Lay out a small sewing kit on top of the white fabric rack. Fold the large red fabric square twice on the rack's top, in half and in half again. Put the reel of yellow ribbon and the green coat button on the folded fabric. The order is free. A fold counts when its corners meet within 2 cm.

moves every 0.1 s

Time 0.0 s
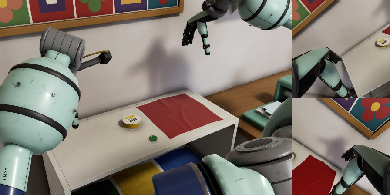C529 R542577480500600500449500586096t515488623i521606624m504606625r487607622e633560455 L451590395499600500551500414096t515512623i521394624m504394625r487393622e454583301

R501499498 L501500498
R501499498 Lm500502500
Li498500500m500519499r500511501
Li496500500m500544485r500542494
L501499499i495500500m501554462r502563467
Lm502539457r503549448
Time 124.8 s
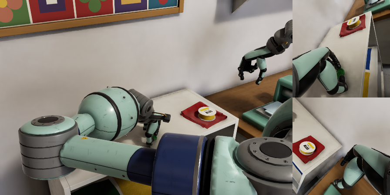C529 R596611487500600500427501568028t515517624i515576626m506544574r490541566e691574436 L506643437500600500468500405012t517473607i518435608m506456566r490458558e459577342

L501489498
R501499498 L502486499t501498499
L503482500t501499499i500503499m500500501r500500501
L506479504m500501502r500501502
L512479510i500502499m500501503
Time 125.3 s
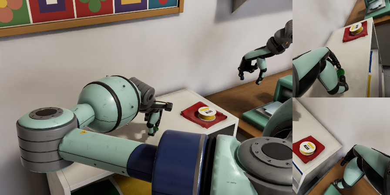C529 R596611487500600500427500568028t515517624i515576626m506544574r490541566e691574436 L507635438500600500468500405012t518473607i518435608m506456565r490458558e459573342

L520486518t499499499e513495529
L527493525e519498538
L531497529e523502541
L533500531e527505542
L534499532e530505541
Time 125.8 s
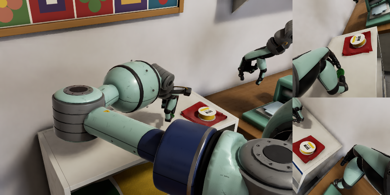C529 R596611487500600500427501568028t515517624i515576626m506544574r490541566e691575436 L523631455500600500468500405012t518473607i517435608m506456567r490459559e469571360

L535498532
L534500530
L533500530t500498499i500503499r500500501
L528502526t500497499i501504499
L523505519m500499499r500500499
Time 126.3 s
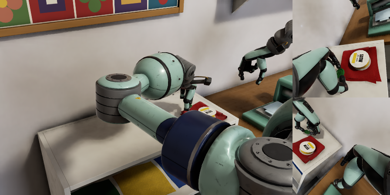C529 R596611487500600500427501568028t515517624i515576626m506544574r490541566e691574436 L540632471500600499468499405012t518473607i518435608m506456567r490459560e486572377

L514511511t500496498i501505498m500499498r500499498e521511514
L506516503t500497499i500504499e513513508
L502516499t500498499i500503499e509515505
L501513498m500501501r500501501e507513503
L501508498m500501502r500501502
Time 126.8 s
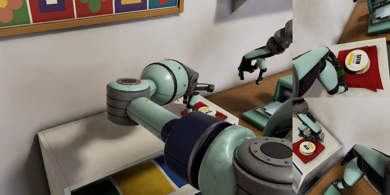C529 R596610487500600500426500568028t515517624i515576626m506544574r490541566e691574436 L543640474500600500468500405012t518473607i517435608m506456566r490458559e491576381

L501508497
L501504498
L501501498
hold
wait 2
Lt500499500i500501500
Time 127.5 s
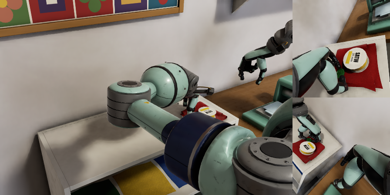C529 R596611487500600500427501568028t515517624i515576626m506544574r490541566e691574436 L543642474500600500468500405012t518473607i517435608m506456568r490459560e491578381

Lt500501500i500499500
hold
Lt500502500i500499500
Lt500503500i500496500m500500502r500501502
Lt499506501i499494500m500500504r500501504
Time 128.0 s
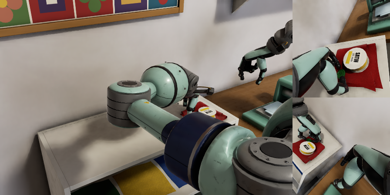C529 R596611487500600500427501568028t515517624i515576626m506544574r490541566e691574436 L543641474500600500468500405016t517476607i517432608m506457569r490459561e491578381

Lt499504500m500500505r500501504
Lm500500504r500500503
Lt500500499r500500502
hold
Lm500500501r500500501
L501497498
L501490498
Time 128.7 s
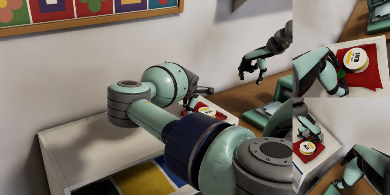C529 R596611487500600500427501568028t515517624i515576626m506544574r490541566e691574436 L543641474500600500468500405021t517479606i517428608m506457574r490460566e491577381

L501482498
L500476497
L500473496
L499472492
L498474486e493488495
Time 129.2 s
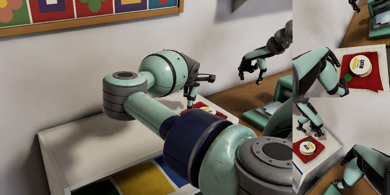C529 R596611487500600500426501568028t515517624i515576626m506544574r490541566e691574436 L542629472500600500468500405021t517479606i517428608m506457574r490460566e488571379

L494474476e485488489
L491475467e479489482
L488475462e476488477
L488475459
L489477461
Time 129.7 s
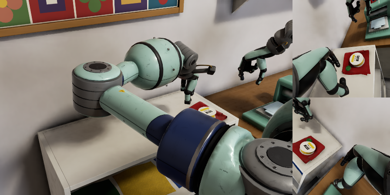C529 R596611487500600500426501568028t515517624i515576626m506544574r490541566e691575436 L537615455500600501468501405021t517479606i517428608m506457574r490460566e475562367

L491479466
L493484472
L495488480
L498494489
hold
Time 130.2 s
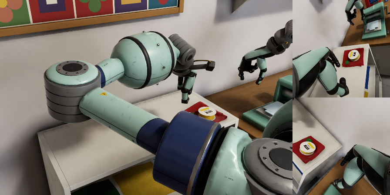C529 R596610487500600500426500568028t515517624i515576626m506544574r490541566e691575436 L532608442500600501468500405021t517479606i517428608m506457574r490460566e468558358

hold
hold
hold
hold
hold
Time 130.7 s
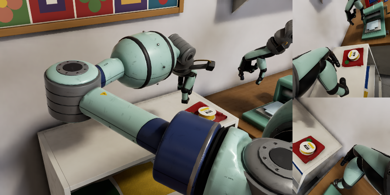C529 R596611487500600500426501568028t515517624i515576626m506544574r490541566e691575436 L532608442500600500468500405021t517479606i517428608m506457574r490460566e468558358

L501499499
hold
hold
hold
hold
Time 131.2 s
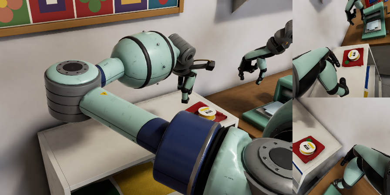C529 R596611487500600500427501568028t515517624i515576626m506544574r490541566e691575436 L532608443500600500468500405021t517479606i517428608m506457574r490460566e468558358

done
